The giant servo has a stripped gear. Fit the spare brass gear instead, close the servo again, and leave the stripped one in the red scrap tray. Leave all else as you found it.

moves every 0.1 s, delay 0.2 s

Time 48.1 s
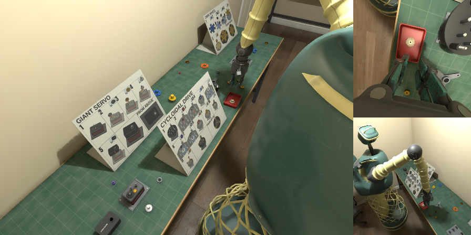C547 R587693495500600500418500557027e604519474

R478496539501505500500e508511509
R476499540501505500500
R476499540500504500500
R476499540500504500500
R476500540501504500500
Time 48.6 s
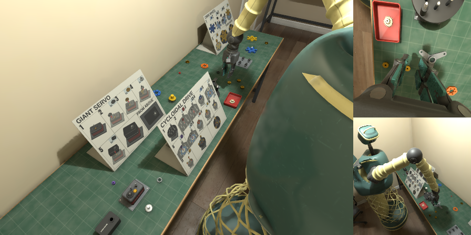C547 R577689516500600500424500565027e612522478

R475499539501504500500
R476499539501505501500e495522510
R475499539501505501500e495523510
R477499539501505500500e492524509
R476498540501504500500e489525508
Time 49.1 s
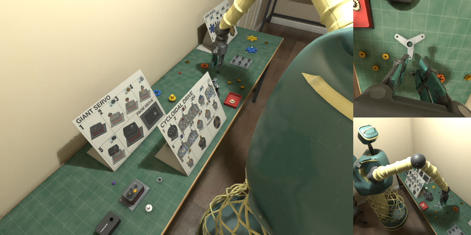C547 R564689539500600500430500571027e610533483

R476499539501504501500
R481499532501504501500
R487500520
R493499511501501500500
hold
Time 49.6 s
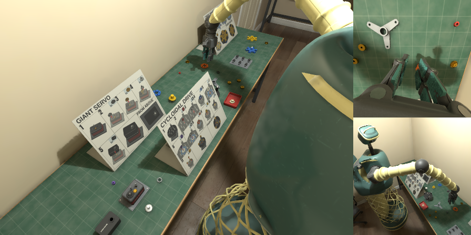C547 R552689558500600500435500576027e604547488

hold
hold
hold
R501500500
R502499500 B500500501
R502499500 B500500503
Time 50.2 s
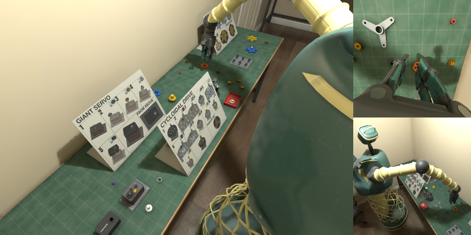C547 R551689560500600500436500577027e603549488

R502499500 B500500504
R503500500500501500500 B500500505
R506500501 B500500506
R508499501500501500500 B500500507
R509499501500501500500 B500500508
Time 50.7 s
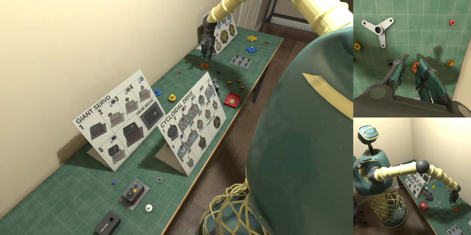C547 R550689560500600501435500576027e602549488

R510499501500501500500 B500500509
R513500502500502500500 B500500510
R515500503 B500500511
R516500503500502500500 B500500512
R517499504500502500500 B500500513
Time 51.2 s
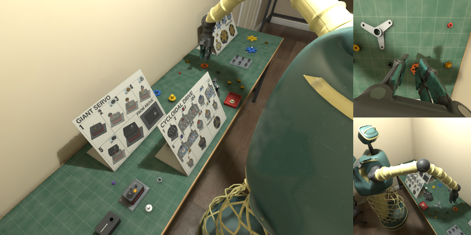C547 R548688559500600501435499576027e600548489

R519499504500502500500 B500500514
R521499504500503499500e515498503 B500500515
R523499504500503499500e516498504 B500500516
R523500505500503500500e515497503 B500500517
R525500506500503500500 B500500518
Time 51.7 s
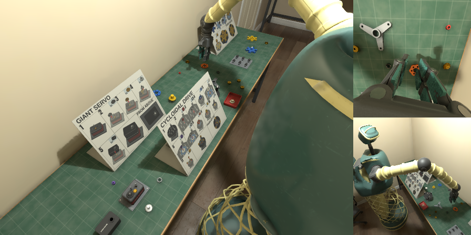C547 R546689559500600500434500575027e598546490

R527500505500503500500 B500500519
R529499506500503500500 B500500519
R531499507500504500500 B500500520
R531499507500504500500 B500500520
R532500506500504500500 B500500521
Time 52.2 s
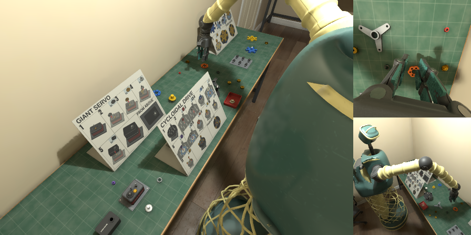C547 R544689558500600500433500575027e595544492

R533499506500504499500e523496504 B500500522
R534499508500504499500e523497504 B500500522
R535499508500504500500 B500500522
R536500507500505500500 B500500523
R536499508500505500500 B500500524
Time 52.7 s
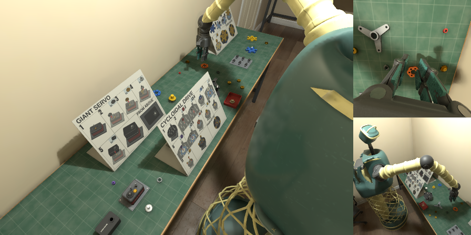C547 R543688558500600500433500574027e593542493

R537499508500504500500 B500500524
R538499508500504499500 B500500524
R539499509500505499500 B500500525
R539499509500505500500e527497505 B500500525
R540499509500505500500e528498506 B500500525
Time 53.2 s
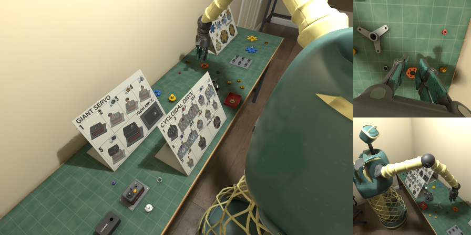C547 R542689558500600500433500574027e590540495

R541500508500505500500e527497505 B500500525
R540500509500505500500e526497504 B500500525
R540499509500505499500e526497504 B500500525
R540499509500505499500 B500500524
R541499508500505500500 B500500524
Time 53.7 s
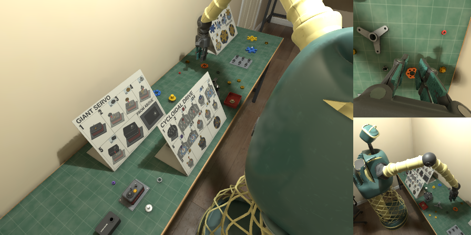C547 R542689558499600500433499574027e588538496

R541499508500505500500 B500500524
R539499509500505499500 B500500524
R539499509500505499500 B500500524
R538499508501504500500 B500500524
R539499508501504500500e527498503 B500500523
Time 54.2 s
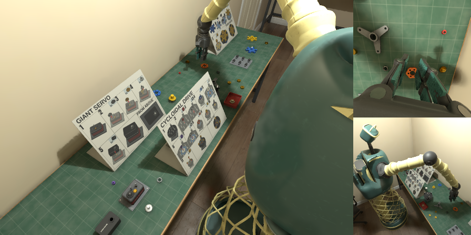C547 R542689558500600500433500574027e586536497

R539499508500505499500 B500500523
R539500508500505499500 B500500523
R536499508500504500500 B500500522
R537499508500504500500 B500500521
R536498507500505500500 B500500520
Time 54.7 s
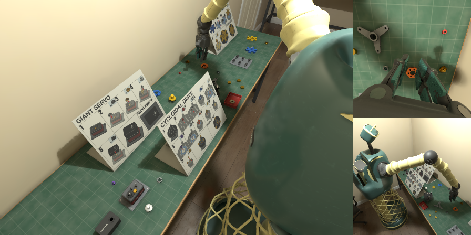C547 R542689558500600501433499574027e584535498

R535498507500505499500e523500503 B500500520
R533499506500504499500e522501504 B500500519
R532499506500503500500e520501503 B500500518
R531498505501504500500e519502503 B500500518
R530498503500504499500 B500500517
